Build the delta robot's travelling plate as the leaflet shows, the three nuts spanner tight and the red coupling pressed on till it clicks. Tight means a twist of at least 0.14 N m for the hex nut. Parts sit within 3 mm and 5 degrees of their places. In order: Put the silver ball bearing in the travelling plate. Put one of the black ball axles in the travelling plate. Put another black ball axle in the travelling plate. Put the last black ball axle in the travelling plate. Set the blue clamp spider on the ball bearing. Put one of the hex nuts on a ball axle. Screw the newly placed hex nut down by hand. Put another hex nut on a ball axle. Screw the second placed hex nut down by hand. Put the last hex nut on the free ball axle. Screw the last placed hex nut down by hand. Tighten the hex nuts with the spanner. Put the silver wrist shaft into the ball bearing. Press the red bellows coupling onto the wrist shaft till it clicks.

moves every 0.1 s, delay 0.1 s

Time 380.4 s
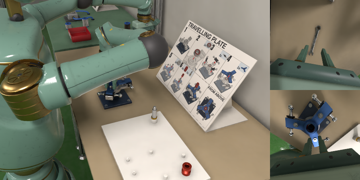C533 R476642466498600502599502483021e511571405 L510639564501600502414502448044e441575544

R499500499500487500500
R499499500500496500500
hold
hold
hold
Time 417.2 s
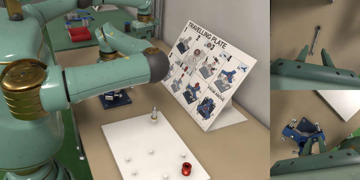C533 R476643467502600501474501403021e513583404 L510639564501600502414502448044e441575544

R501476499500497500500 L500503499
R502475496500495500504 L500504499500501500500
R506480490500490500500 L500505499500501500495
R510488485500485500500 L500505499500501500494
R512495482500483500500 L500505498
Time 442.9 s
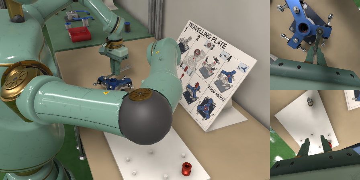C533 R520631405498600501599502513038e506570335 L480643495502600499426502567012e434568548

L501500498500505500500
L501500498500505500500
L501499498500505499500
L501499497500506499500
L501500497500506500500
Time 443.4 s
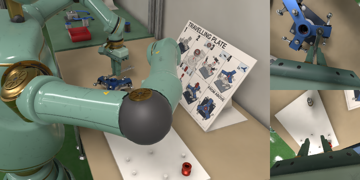C533 R520631405498600501599502513038e506570335 L481643495503600499431503573012e434569548

hold
L500500499500502500500
L500500499500502500500
L500500498500503500500
hold
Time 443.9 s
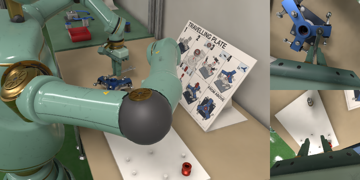C533 R520631405498600501599502513038e506570335 L481643494502600499435502576012e435569547

L500500498500503500500
L501500498500504500500
L501500497500505500500
L501500497500505500500
L501500497500505500500
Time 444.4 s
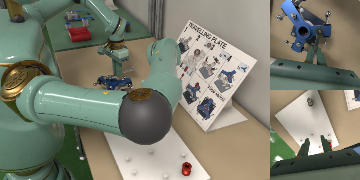C533 R520631406498600501599502513038e506570335 L482643493502600499440502580012e436570547

L501500497500505500500
L501499497500505500500
L501499497500505500500
L501499497500505500500
hold
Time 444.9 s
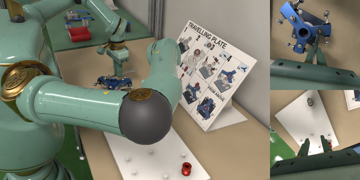C533 R520631406498600501599502513038e506570335 L483643492502600499447502585012e437570546

hold
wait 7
L500500499500501500500
L500500498500502500500
L500500497500504500500
L500500497500505500500
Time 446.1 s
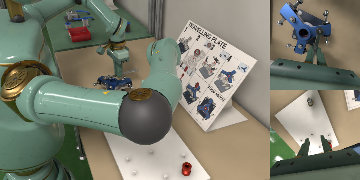C533 R520631406498600501599502513038e506570335 L483643492502600499449502586012e438570546

L500499497500505500500
L500499497500505500500
L500499497500505500500
L500499497500504500500
hold
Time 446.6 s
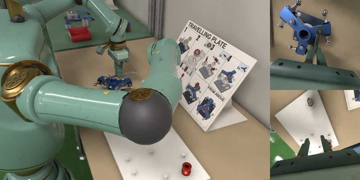C533 R520631406498600501599502513038e506570335 L484642491502600498456502590012e438571545

L500500498500502500500
L500500498500502500500
L500500498500502500500
L500500498500503500500
L500500497500504500500
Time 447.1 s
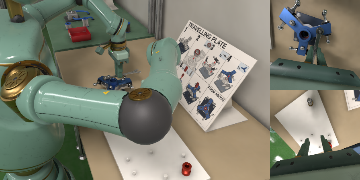C533 R520631406498600501599502513038e506570335 L484643490502600498458502591012e439571545

L500499497500505500500
L500499497500505500500
L500499497500505500500
hold
hold
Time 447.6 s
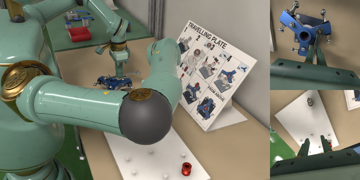C533 R520631406498600501599502513038e506570335 L484642489502600498464502593012e439572545

hold
hold
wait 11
L499499500500498500500
L499500501500496501500
L498500502500495501500
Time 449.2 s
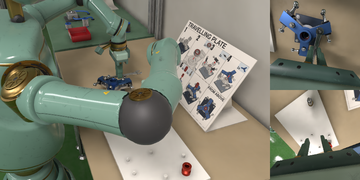C533 R520631406498600501599502513038e506570335 L484642489502600498464502593012e439572545

L498499501500496500500
L499497501500497499500
L499495500
L499493500500499500500
L499492500
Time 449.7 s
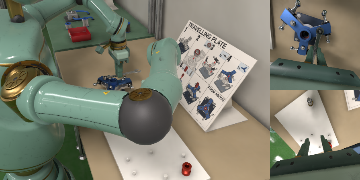C533 R520631405498600501599502513038e506570335 L484641490502600498459502591012e439571545

L499490500
L500490500
L502493500500498500500
L505496500500496500500
L508496501500493500500
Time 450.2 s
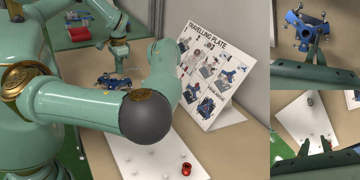C533 R520631405498600501599502513038e506570335 L484637490502600498457502590012e438568545

L511496502500491500500
L512496502500490500500
L513496502500488499500
L514498502500488499500
L513500502500488500500
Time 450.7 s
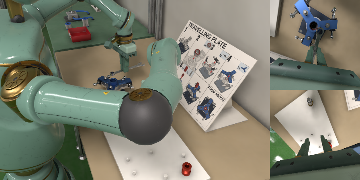C533 R520631405498600501599502513038e506570335 L491636491502600499439502579012e441566542

L512501502500489500500
L511501502500490499500
L509501501500491499500
L507502501500492500500
L505501500500495500500
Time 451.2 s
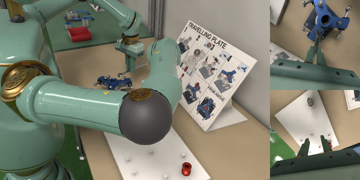C533 R520631405498600501599502513038e506570335 L497637492502600499427503568012e443566540

L504501501500496500500
L501502500
L500503500
L499503500
L500503500
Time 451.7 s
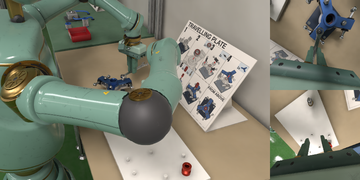C533 R520631405498600501599502513038e506570335 L498638493502600499424502565012e444567539

hold
hold
L499499500
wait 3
L499500500
L500502500
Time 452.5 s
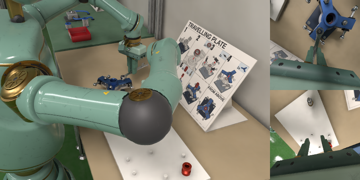C533 R520631405498600501599502513038e506570335 L498639493502600499424502565012e444567539

L500503500
L500503500
hold
L499501500
hold
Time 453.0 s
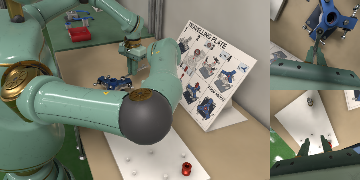C533 R520631405498600501599502513038e506570335 L498641493502600499424502565012e445568539

hold
hold
L500499500
L500499501
hold
hold
L500500500
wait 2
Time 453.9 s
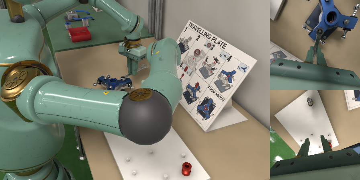C533 R520631405498600501599502513038e506570335 L498641493502600499424502565012e445568539

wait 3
L499500500
L499501500
hold
L500501500
hold
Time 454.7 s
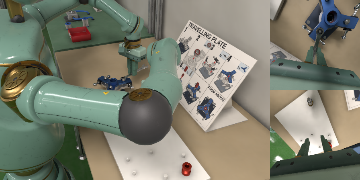C533 R520631405498600501599502513038e506570335 L498641493502600499424502565012e445568539

L500501500
hold
hold
L500500500
L500501500
hold
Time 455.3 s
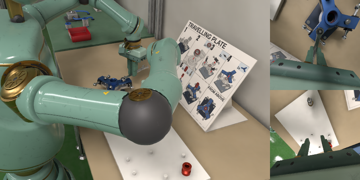C533 R520631405498600501599502513038e506570335 L498642493502600499424502565012e445569539

L500501500
hold
hold
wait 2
L500500499500502499500
L501500499500503499500
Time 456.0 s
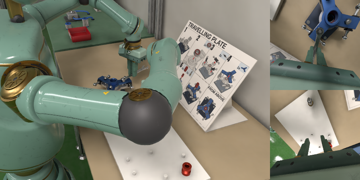C533 R520631405498600501599502513038e506570335 L498643493502600499424502565012e445569539

L501500498500505500500
L502500498501506500500
L502500497501507500500
L502499497500507499500
L502499497500507499500
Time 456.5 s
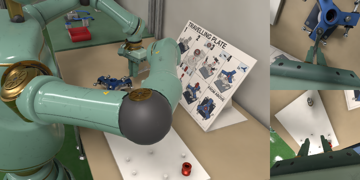C533 R520631405498600501599502513038e506570335 L499643492502600499431502572012e446570538

L503500497500508500500
L503500497500508500500
L502500497500507500500
L502499498500505499500
L501499498500504499500
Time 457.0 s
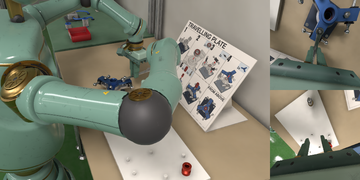C533 R520631405498600501599502513038e506570335 L501643491502600499440502580012e447571537

L501500498500503500500
L501500498500503500500
L501500499499503500500
L501500498500504500500
L502500497500506500500
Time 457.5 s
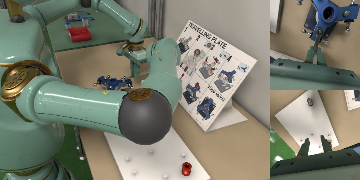C533 R520631405498600501599502513038e506570335 L501642490502600499444502583012e448571537

L502500497500506500500
L502500497500505500500
L501499498500504499500
L501499498500503499500
L501500498500503500500
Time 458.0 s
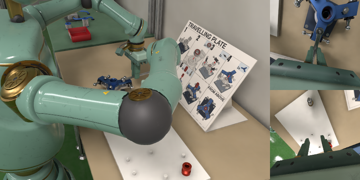C533 R520631406498600501599502513038e506570335 L502642489502600499451502587012e449572536

L501500498500503500500
L501500498499503500500
L501500498499503500500
L501500498500504500500
L501500497500504500500
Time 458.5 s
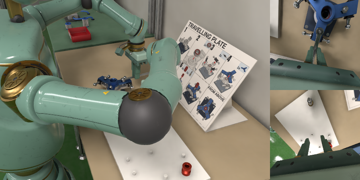C533 R520631406498600501599502513038e506570335 L502642488502600498454502589012e449573536

hold
L501500498500503500500
L501500497500505500500
L502500496500507500500
L502500496499507500500
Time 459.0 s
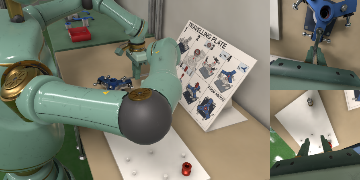C533 R520631406498600501599502513038e506570335 L502642488501600499460502592012e449573535

L501499497499505499500
L501499497500504499500
L500499500500500500500
hold
hold
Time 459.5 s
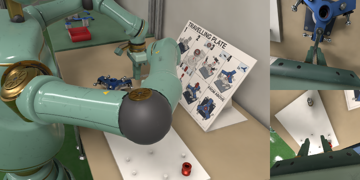C533 R520631405498600501599502513038e506570335 L503642487501600498464502593012e450573535

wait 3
L500499499500501500500
L500499499500502500500
L500499499500502500500
L500499498500503500500
L501500498500504500500
L501500498500504500500
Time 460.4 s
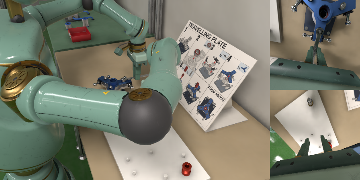C533 R520631406498600501599502513038e506570335 L503642487501600499466502594012e450573535

hold
L500500498500503500500
hold
hold
L500500498500503500500
hold
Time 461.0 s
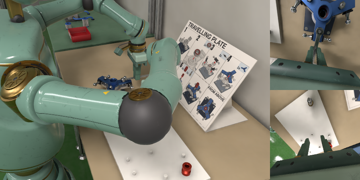C533 R520631406498600501599502513038e506570335 L503642486501600499468501595012e450574534

hold
L500500498499503500500
hold
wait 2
L500500498500503500500
hold
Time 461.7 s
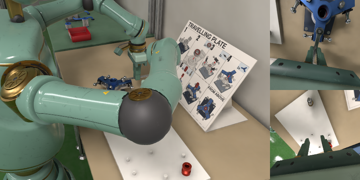C533 R520631406498600501599502513038e506570335 L503642486501600499470502595012e450574534

hold
hold
L500499498500503500500
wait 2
L500500498499503500500
L500500497499504500500
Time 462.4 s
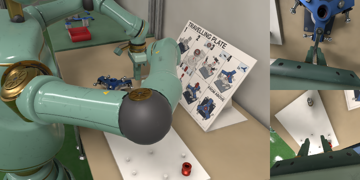C533 R520631406498600501599502513038e506570335 L503642486501600499472501596012e451574534

hold
L500500498
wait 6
L500499498500502500500
hold
hold
hold
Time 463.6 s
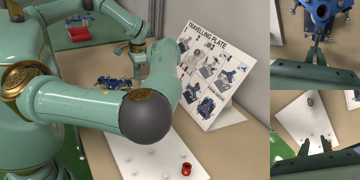C533 R520631406498600501599502513038e506570335 L503642485501600499474502597012e451574534

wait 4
L500500500499499500500
L500500501499497500500
L499500502499495500500
L499499503500494500500
L499497502500495500500
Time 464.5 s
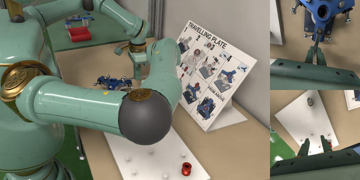C533 R520631405498600501599502513038e506570335 L503642486501600498470502595012e450574534

L499495501
L500493500
L500492500
L500491500
L499491500
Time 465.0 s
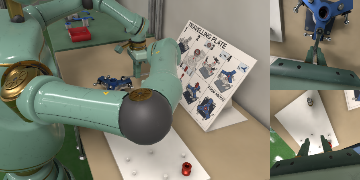C533 R520631405498600501599502513038e506570335 L503640486501600498466503594012e450572535

L498493497500502500500
L497496494500505500500
L496497488500509500500
L494497485500511500500
L492496482500513499500
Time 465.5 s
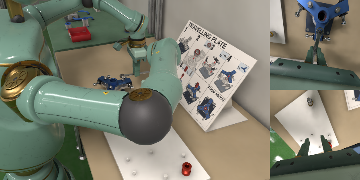C533 R520631405498600501599502513038e506570335 L502637483501600498475503597012e451571533

L492496481500514499500
L491498480500515500500
L491500480500515501500
L490500480500515500500
L490501481500514500500
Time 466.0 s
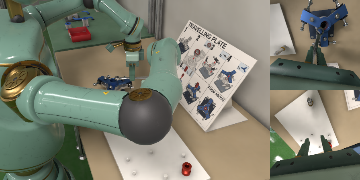C533 R520631405498600501599502513038e506570335 L497636473500600498501502600012e453571529

L490502481500514500500
L491502483499513500500
L492502485499511500500
L493502488500509500500
L494501491500507500500
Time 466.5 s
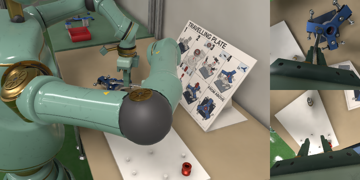C533 R520631405498600501599502513038e506570335 L493637464500600497523503597012e456573527

L496501493500505500500
L498501496
L499502499
L499503500
L499503500
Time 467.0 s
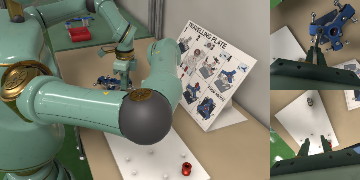C533 R520631405498600501599502513038e506570335 L491639461500600497530503595012e457574525

hold
hold
hold
L500501501
L500502502
L500502502
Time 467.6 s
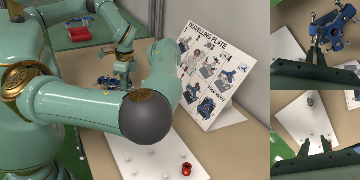C533 R520631405498600501599502513038e506570335 L491639461500600497530503595012e457574525

L499502501
L499502500
L500502500
hold
hold
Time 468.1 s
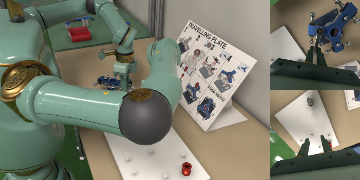C533 R520631405498600501599502513038e506570335 L491641462500600497530503595012e457575525

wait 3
L500500500
L500501500
hold
L500501500
hold
